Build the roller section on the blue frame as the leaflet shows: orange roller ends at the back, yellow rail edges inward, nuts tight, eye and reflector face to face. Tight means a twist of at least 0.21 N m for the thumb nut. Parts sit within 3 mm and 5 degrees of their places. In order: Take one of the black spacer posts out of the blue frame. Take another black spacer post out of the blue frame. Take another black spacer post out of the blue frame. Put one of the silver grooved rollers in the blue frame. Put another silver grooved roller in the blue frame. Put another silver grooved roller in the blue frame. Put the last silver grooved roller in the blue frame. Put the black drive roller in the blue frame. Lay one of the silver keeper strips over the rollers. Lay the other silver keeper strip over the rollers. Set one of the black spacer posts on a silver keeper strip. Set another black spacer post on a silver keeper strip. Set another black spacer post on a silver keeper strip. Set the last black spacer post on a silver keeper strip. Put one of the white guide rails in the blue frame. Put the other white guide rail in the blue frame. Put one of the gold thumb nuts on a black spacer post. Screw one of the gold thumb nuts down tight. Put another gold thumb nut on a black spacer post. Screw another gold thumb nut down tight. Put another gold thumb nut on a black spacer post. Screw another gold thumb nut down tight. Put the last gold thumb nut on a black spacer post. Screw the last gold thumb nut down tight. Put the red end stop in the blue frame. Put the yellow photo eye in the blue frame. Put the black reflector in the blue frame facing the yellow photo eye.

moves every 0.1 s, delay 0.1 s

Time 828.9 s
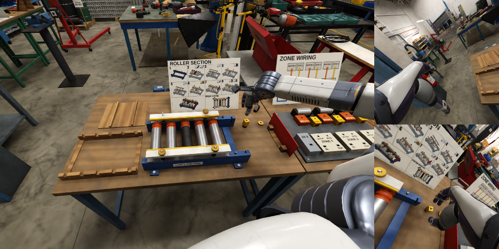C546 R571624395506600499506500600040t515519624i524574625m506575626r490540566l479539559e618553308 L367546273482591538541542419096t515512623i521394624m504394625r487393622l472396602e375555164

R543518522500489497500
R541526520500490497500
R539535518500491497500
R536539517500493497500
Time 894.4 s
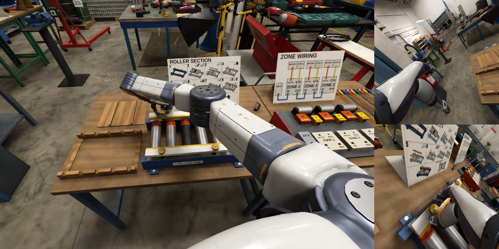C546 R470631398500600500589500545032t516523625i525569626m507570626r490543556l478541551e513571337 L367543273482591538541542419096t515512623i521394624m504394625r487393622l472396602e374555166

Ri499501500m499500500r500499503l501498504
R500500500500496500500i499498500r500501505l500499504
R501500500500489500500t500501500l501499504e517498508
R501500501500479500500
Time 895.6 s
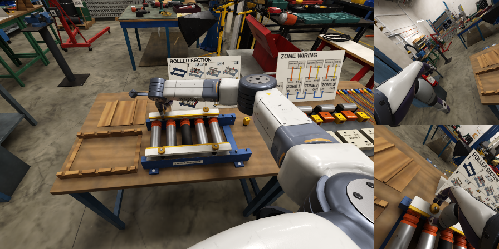C546 R470631398501600500488500599038t515520625i524573625m506574625r490540566l479539560e548568345 L367542273482591538541542419096t515512623i521394624m504394625r487393622l472396602e374554166

R500499501500453501500e525492498
R500500501500456501500
R500499502500460501500
R500501501499462501500
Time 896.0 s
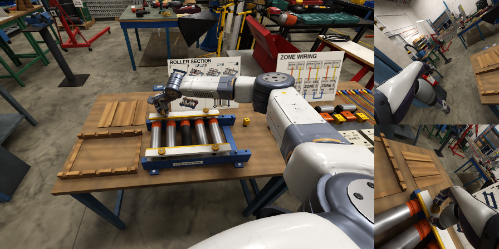C546 R470632397501600500431501572038t515520625i523573625m506574625r490540566l479539560e559566344 L367544273482591538541542419096t515512623i521394624m504394625r487393622l472396602e374555166

R500500502499464501500
R500500502500463501500
R500500501500462500500
R499500501500461500500e473519499
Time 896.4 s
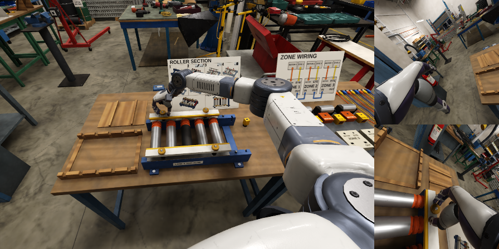C547 R470632398500600500405500530038t515520625i523573625m506574625r490540566l479539560e558570344 L367544273482591538541542419096t515512623i521394624m504394625r487393622l472396602e374555165

R499500500500462500500 Le499502502
R500501500500464500500
R500500500500470500500
R499501500500478500500
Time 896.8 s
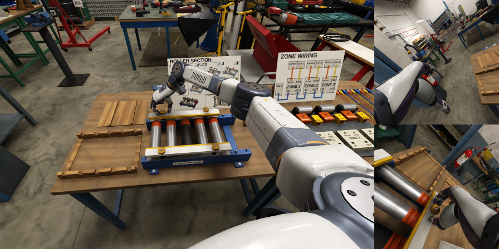C547 R470631398500600500401500486038t515520624i523573625m506574625r490540566l479539560e545573344 L367543273482591538541542419096t515512623i521394624m504394625r487393622l472396602e374554166

R500500500
R500500500501496500500
hold
hold
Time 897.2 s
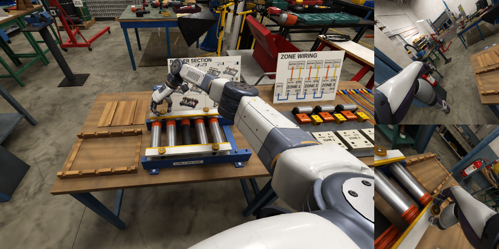C546 R470631398500600500406500466038t515520624i523573625m506574625r490540566l479539560e536572343 L367543273482591538541542419096t515512623i521394624m504394625r487393622l472396602e374554166

Rt500501500i500499500m500499500
Rt500505500i500495500m500495500
hold
Rt500505500i500495500m500495500
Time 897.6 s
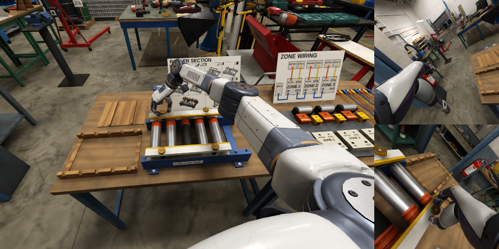C546 R470631398500600500406500466036t515521624i523572625m506572625r490540566l479539560e536572343 L367543273482591538541542419096t515512623i521394624m504394625r487393622l472396602e374554166

Rt500505500i500495500m500495500
Rt500504500i500495500m500495500
Rt500504500i500495500m500495500
Rt500505500i500499500m501500500
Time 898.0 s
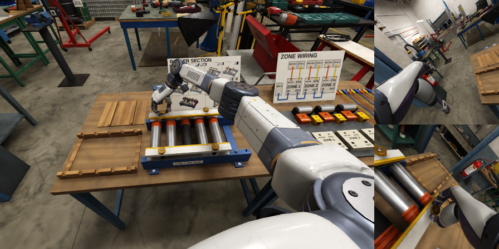C546 R470631398500600500406500466023t515527625i524565625m506566625r490540566l479539560e536572343 L367543273482591538541542419096t515512623i521394624m504394625r487393622l472396602e374554166

Rt499505500i500501500m500501500
R500500500500505500500t500501500i500499500m500498500
R500501500499512500500t500506498i499495499m500494499r500500499l500500499
R500501501500522500500t501511496i499492498m500492497r500500497l500500497
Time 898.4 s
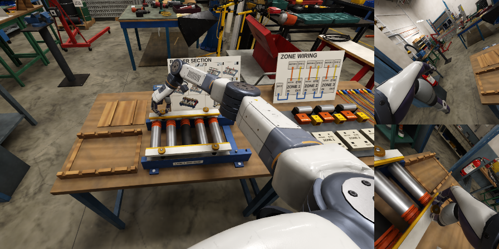C546 R470631398500600500404500470020t515530625i524564626m506565626r490540566l479539560e537572343 L367543273482591538541542419096t515512623i521394624m504394625r487393622l472396602e374554166

R501501501500531500500t501512496l501500497
R501500500500537500500t500512496i499494498m500493497r500500497
R501500500500539501500t500513496i499493498m500492497r500500497l501501497
R501500500500540501500
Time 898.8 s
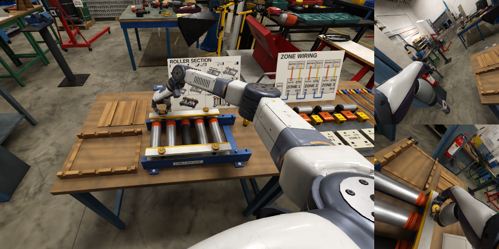C546 R470631398501600500400501506016t516532624i524562625m506564625r490540563l479539557e551574344 L367543273482591538541542419096t515512623i521394624m504394625r487393622l472396602e374554166

R501500500500540501500m499491497r500500497
R501500500500539500500t500511497r500500497l500500498e512498499
R502500500500540500500t501512496l500500498e504514496
R502501500500545500500r500501498e495524495
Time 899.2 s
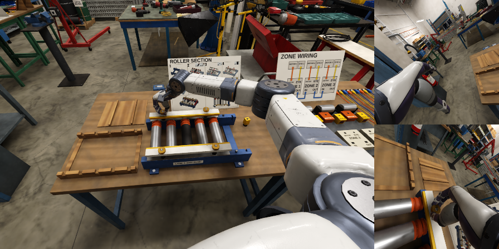C546 R470631397500600500421500561015t515533624i524561625m506565625r490540559l480540554e560571343 L367543273482591538541542419096t515512623i521394624m504394625r487393622l472396602e374554166

R502501501500549499500
R502500501501547499500t501511497r500501498l500501499
R502500501501541499500
R502500501500531499500
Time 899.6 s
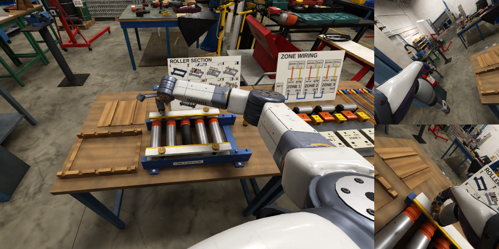C547 R470631398499600500471500596015t516533623i524562625m506565626r490541557l480540552e556578342 L367543273482591538541542419096t515512623i521394624m504394625r487393622l472396602e374554166

R503500500500522499500r499502499l499501499
R503500500500512499500
hold
hold
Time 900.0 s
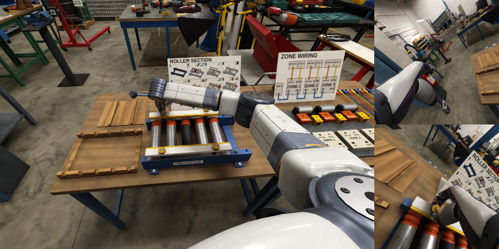C547 R469631398499600501496499600015t516533624i524562625m506565626r490543556l479541551e550579342 L367543273482591538541542419096t515512623i521394624m504394625r487393622l472396602e375554166

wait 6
Rt500506498i499496499m500495498
Rt500501500i500499500m500499500
Rt500498500i500502500m500502500
Rt500496500i500504500m500504500
Rt500489500i500511499m500510499r500499502l500499501
Rt499487500i500511499r501496504l501497503
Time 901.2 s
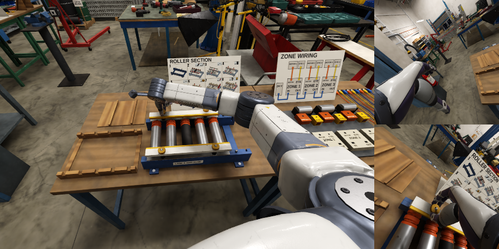C546 R470631398499600501497499600022t516530624i525566626m506568626r489543556l478541551e549579342 L367543273482591538541542419096t515512623i521394624m504394625r487393622l472396602e374554166

Rt499489500i499509500m500504500r500499505l500498505
Rt499496500i499503500r500499505l500499505
Rt500500501i499499500r500500506l500500505
R500499500t500502500i500498500r500499505l500500504
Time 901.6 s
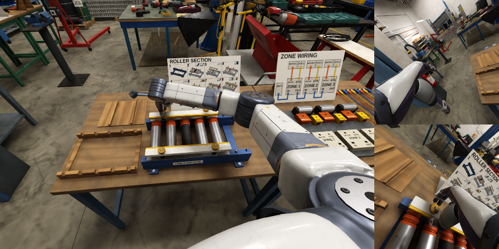C546 R470631398500600500497500600041t515518624i524575625m506574626r490541561l479539556e549579342 L367543273482591538541542419096t515512623i521394624m504394625r487393622l472396602e374554166

R501498499
R501498496t500501500
R501499493r500500501
R500500493
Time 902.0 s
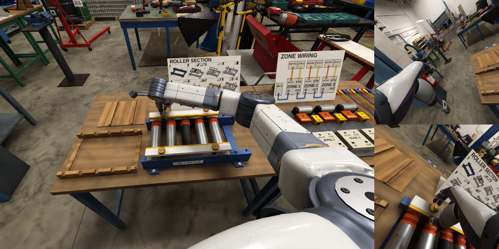C546 R470630397500600500497500600038t515520624i524574625m506574626r490540565l479539559e550579342 L367543273482591538541542419096t515512623i521394624m504394625r487393622l472396602e374554166

R500500493
R500500492i499497500
R500500492i499495500
R499501492i499492500m501497499
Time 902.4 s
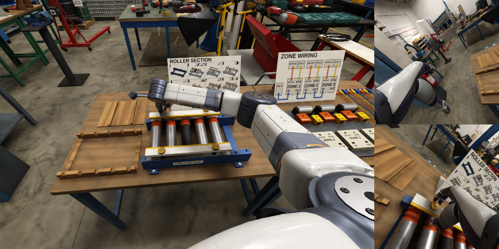C547 R470630395500600501497499600043t515520625i524580626m506577626r490540566l479539559e551580341 L367543273482591538541542419096t515512623i521394624m504394625r487393622l472396602e374554166

R499501492i499490499m501495498
R500501492i498488499m501494498
R500501492i498486498m500492498
Ri498484498m500490498
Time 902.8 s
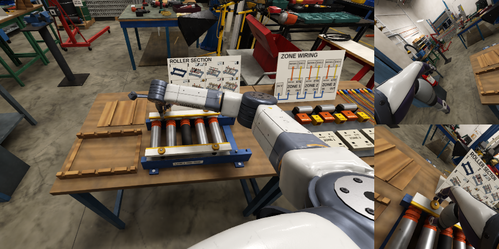C547 R471630394500600501497499600045t515520625i525582626m507579626r490540566l479539559e551580341 L367543273482591538541542419096t515512623i521394624m504394625r487393622l472396602e374554165

Ri498482498m500489498
Ri497480497m500488497
Ri497479497m500488497
Ri497478496m500487497
Ri497477496
Ri497476495m500487497
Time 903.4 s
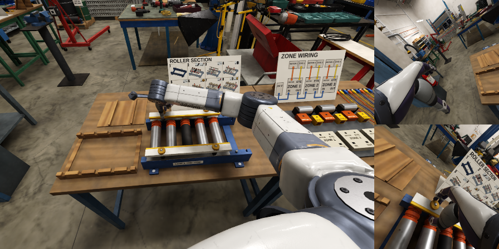C547 R471630394500600501498499600044t515520625i525581626m507577626r490540566l479539559e552580341 L367543273482591538541542419096t515512623i521394624m504394625r487393622l472396602e374554165

Ri496475495
Ri496475494m500487496
Ri496474494
R498501490498500500500i497473493
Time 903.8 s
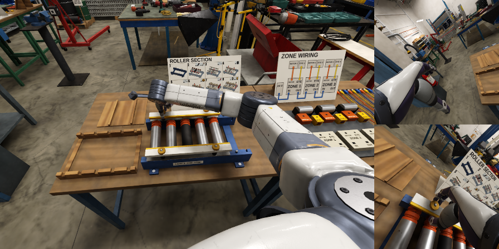C547 R471630394500600501498499600042t515520625i524579626m506575626r490540566l479539559e552580340 L367543273482591538541542419096t515512623i521394624m504394625r487393622l472396602e374554165

R497501490499506500500i497473493m499487496
R496501489499513500500i497472493
R496501489499517500500i496472493e481500500
R495500489499518499500i496472492
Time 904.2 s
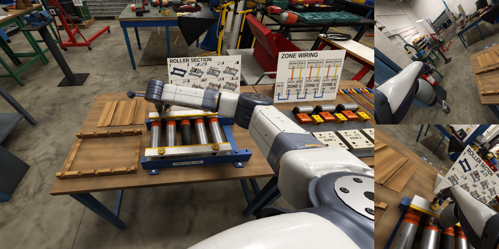C547 R470630394499600501506499600040t515520625i525577625m506573625r490540566l479539559e549580340 L367543273482591538541542419096t515512623i521394624m504394625r487393622l472396602e374554165

R495500489499518499500m501489497
R495501489499518500500i496472492
R495500489499512500500m501490497
Ri495473492
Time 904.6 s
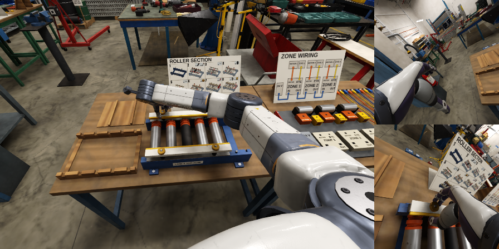C547 R469631394500600501534499594038t515520625i525574625m506572625r490540566l479539559e541580340 L367543273482591538541542419096t515512623i521394624m504394625r487393622l472396602e374554165

Ri495473492
Rm500491498
R496500488m500492498
hold
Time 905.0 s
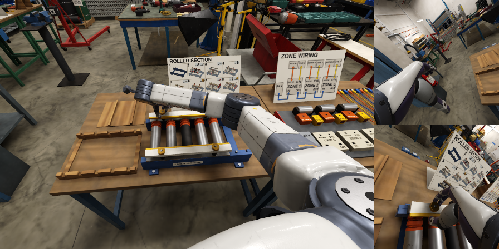C547 R469631395500600501536499593037t515520625i524574625m506572625r490540566l479539559e539580340 L367543273482591538541542419096t515512623i521394624m504394625r487393622l472396602e374554164

Rm500493498
hold
Ri496472491
Rm501494498
hold
R495500488498502500500
R494500489498509500500m500495498
R494500489499515500500i496471491
R493500490499518500500
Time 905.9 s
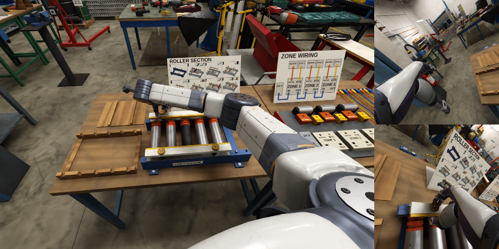C547 R469631395500600501540499591038t515520625i524574625m506573625r490540566l479539559e537580340 L367543273482591538541542419096t515512623i521394624m504394625r487393622l472396602e374554165

R493500491499519500500
R494500491499519500500
R494500490499516500500i496473491m501495499
R495500489499509500500
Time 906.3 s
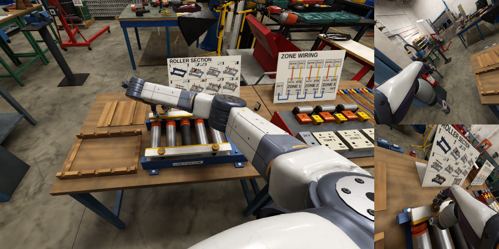C547 R468631395500600501562499578037t515520625i524572625m506573625r490540566l479539559e528580338 L367543273482591538541542419096t515512623i521394624m504394625r487393622l472396602e374554165

Ri496475491
Ri496475492
Rm500495499
Ri496476492
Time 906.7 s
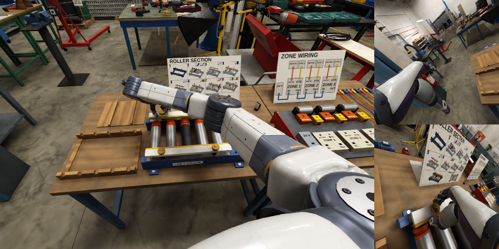C547 R468631396500600501568499573037t515520625i523572625m507573625r490540566l479539559e525580337 L367543273482591538541542419096t515512623i521394624m504394625r487393622l472396602e374554165

hold
Ri498476492
Rm500497500
Rm500498500
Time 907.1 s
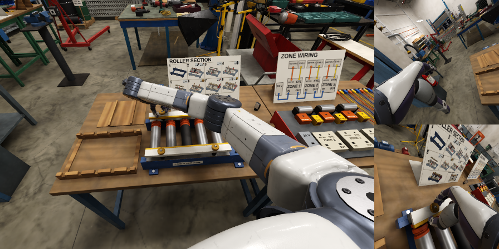C547 R468631396500600501569499573037t515520625i520572625m507572625r490540566l479539559e525580337 L367543273482591538541542419096t515512623i521394624m504394625r487393622l472396602e374554165

hold
R495500491i499476493
R498500494m499498500
R501499496i500477493
R502499498i499478493m499500500
R502500498i499480493m500502500
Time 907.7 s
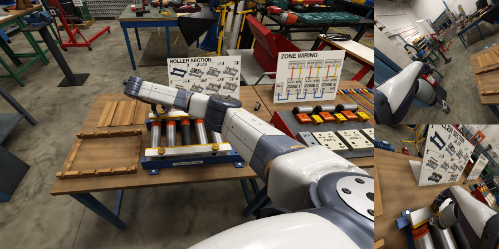C547 R469631396500600501568499573035t515520625i522570625m506571625r490540566l479539559e526580338 L367543273482591538541542419096t515512623i521394624m504394625r487393622l472396602e374554165

R501499499i498483494m500503500
R500499498i499486495
Ri499489496
Ri499492497
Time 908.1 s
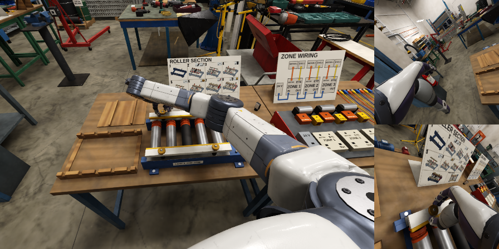C547 R471631398500600500568500573033t515520625i522563623m506573625r490540566l479539559e527580338 L367543273482591538541542419096t515512623i521394624m504394625r487393622l472396602e374554165

Ri499494498
Ri500496499
R498498496500498500500i500497499
R498499497500491500500i500498500e510498504
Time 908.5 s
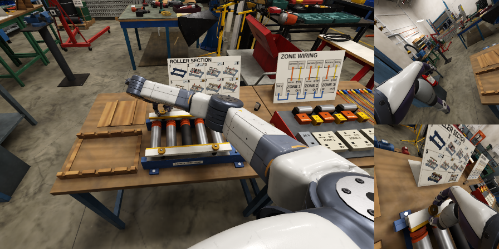C547 R471631398500600500568500573034t515520625i523565624m506573625r490540566l479539559e527580338 L367543273482591538541542419096t515512623i521394624m504394625r487393622l472396602e374554165

R498500498500483500500i499499500
R499499499499473500500i499499500
R499499499499465500500i499500500
R500500499500457501500i501500500
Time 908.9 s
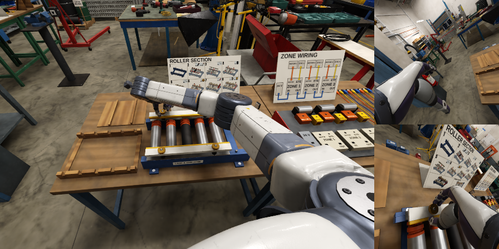C547 R470630398500600500552500585035t515520625i523568625m506573625r490540566l479539559e533579340 L367543273482591538541542419096t515512623i521394624m504394625r487393622l472396602e374554166

R500500499500451501500i501501500e548496504
R500500500500449501500
R500499500500449500500i500501500
R501500500500449500500
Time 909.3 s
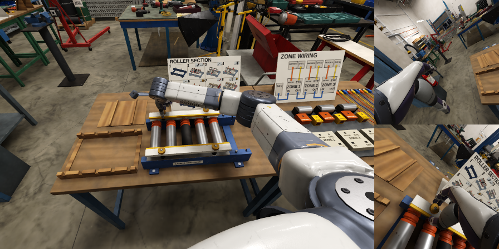C547 R470631397500600500491500600037t515520625i524571625m506573625r490540566l479539559e550579342 L367543273482591538541542419096t515512623i521394624m504394625r487393622l472396602e374554166

R501500501500450501500i500501500
R501500502500457501500
R501499502500465501500i500501500e507494501
R500499501500473501500i500501500
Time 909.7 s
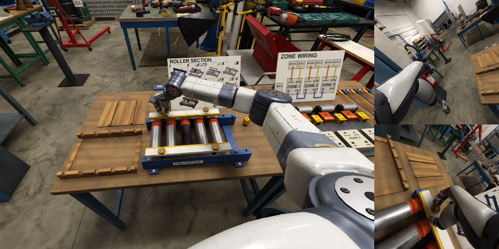C546 R470631397501600500432501573037t515520625i524572625m506573625r490540566l479539559e560577341 L367543273482591538541542419096t515512623i521394624m504394625r487393622l472396602e374554166

R500499501500481501500
R500500500500490501500
R500500500
hold
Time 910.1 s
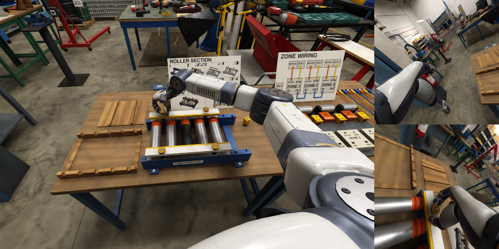C546 R470630397500600500414500550038t515520625i524573625m506573625r490540566l479539559e561576342 L367543273482591538541542419096t515512623i521394624m504394625r487393622l472396602e374554166

hold
R502500499
R505501499
R506501498
R506500497
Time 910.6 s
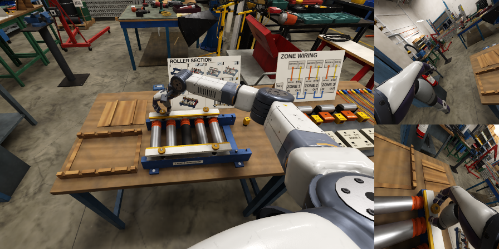C546 R471631397500600500414499551038t515520625i524573625m506574625r490540566l479539559e562577342 L367543273482591538541542419096t515512623i521394624m504394625r487393622l472396602e374554166

R505500497499500499500m501499500
R505501497i500498500m501497499
R505501497m501495499
R506501497i500495500m500494499
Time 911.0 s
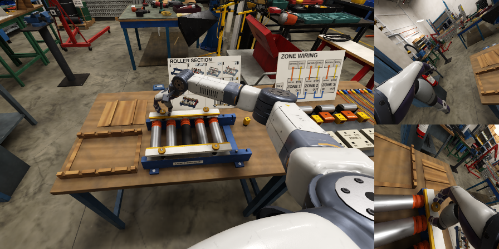C547 R472630396500600500414500551042t515520625i524577625m506578626r490540566l479539559e563576341 L367543273482591538541542419096t515512623i521394624m504394625r487393622l472396602e374554166

Ri499494500m500492499
Ri499492500m500491498
Ri499491499m500489497
Ri499490499m500488497
Ri498490498m500487497
Ri498489498m500487497
